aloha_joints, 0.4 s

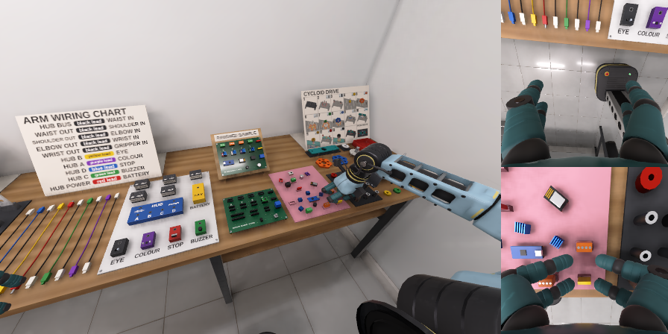R joints 120 100 -125 111 -100 76 -73, 404 -474 817, 21 -1 -98, -7 -100 0, 25, tips 19 -21 109, 19 20 109, -19 20 109, -19 -21 109. L joints 101 90 -74 125 -74 112 -52, 333 359 991, 0 0 -100, 0 -100 0, 112, tips 19 66 131, 19 -66 131, -19 -66 131, -19 66 131. Torso joints 590. Base. Camera 132 -31 1301, 72 -27 -63, -35 -94 0
[1.771, 1.569, -1.298, 2.181, -1.286, 1.953, -0.904, 1.00, 0.019, 0.066, 0.131, 0.019, -0.066, 0.131, -0.019, -0.066, 0.131, -0.019, 0.066, 0.131, 2.095, 1.753, -2.176, 1.944, -1.749, 1.320, -1.270, 0.22, 0.019, -0.021, 0.109, 0.019, 0.020, 0.109, -0.019, 0.020, 0.109, -0.019, -0.021, 0.109, 0.590, 0.000, 0.000, 0.000]

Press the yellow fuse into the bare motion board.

[1.771, 1.569, -1.299, 2.181, -1.286, 1.953, -0.904, 1.00, 0.019, 0.066, 0.131, 0.019, -0.066, 0.131, -0.019, -0.066, 0.131, -0.019, 0.066, 0.131, 2.095, 1.754, -2.176, 1.945, -1.749, 1.321, -1.270, 0.08, 0.019, -0.012, 0.109, 0.019, 0.012, 0.109, -0.019, 0.012, 0.109, -0.019, -0.013, 0.109, 0.590, 0.000, 0.000, 0.000]
